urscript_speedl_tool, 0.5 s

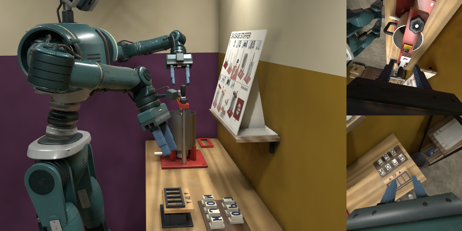R -16 300 1024, 40 91 -13, -32 0 -95, 40. L 29 184 1619, 5 86 -51, 100 0 10, 50. Base. Camera 1326, 0 20 98, 100 1 0

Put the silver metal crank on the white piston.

speedl(in_tool([0.000, 0.000, 0.000, 0.00, 0.00, 0.00]), a=5) # right
rq_move(161) # right
speedl(in_tool([-0.039, -0.054, -0.094, -0.07, 0.07, -0.14]), a=5) # left
rq_move(94) # left
set_base([0.000, 0.000, 0.000])
